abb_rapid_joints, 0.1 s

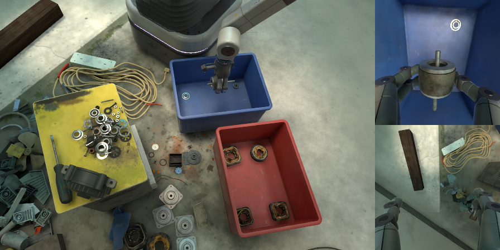R joints 81 58 -48 103 73 -103 -54, 691 -393 675, 0 0 -100, 0 100 0, 126, tips 0 -75 146, 12 74 147, -12 74 147. L joints 12 58 -60 96 16 -38 107, 286 384 193, 0 0 -100, -70 -71 0, 51, tips 0 33 145, 12 -35 146, -12 -35 146. Torso joints 28. Camera 850 593 1037, -36 -21 -91, -59 81 4
T_ROB_R: MoveAbsJ [81.2,57.6,-47.9,102.9,73.4,-103.2,-53.7], vmax, fine, tool0;
T_ROB_R: g_MoveTo 126.1;
T_ROB_R: Set_thumb [0.0,-74.9,145.6];
T_ROB_R: Set_index [11.5,73.6,146.7];
T_ROB_R: Set_middle [-11.5,73.6,146.7];
T_ROB_L: MoveAbsJ [12.1,58.0,-60.3,96.0,15.8,-38.2,107.4], vmax, fine, tool0;
T_ROB_L: g_MoveTo 51.0;
T_ROB_L: Set_thumb [0.0,33.1,145.2];
T_ROB_L: Set_index [11.5,-35.4,146.4];
T_ROB_L: Set_middle [-11.5,-34.7,146.2];
Set_torso [27.8];

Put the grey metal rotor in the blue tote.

T_ROB_R: MoveAbsJ [81.0,57.6,-48.0,102.8,73.3,-103.0,-53.7], vmax, fine, tool0;
T_ROB_L: MoveAbsJ [14.1,52.9,-61.5,87.9,15.7,-35.3,105.5], vmax, fine, tool0;
T_ROB_L: g_MoveTo 36.0;
T_ROB_L: Set_thumb [0.0,4.6,135.4];
T_ROB_L: Set_index [11.5,-11.7,141.0];
T_ROB_L: Set_middle [-11.5,-10.0,140.2];
Set_torso [29.0];
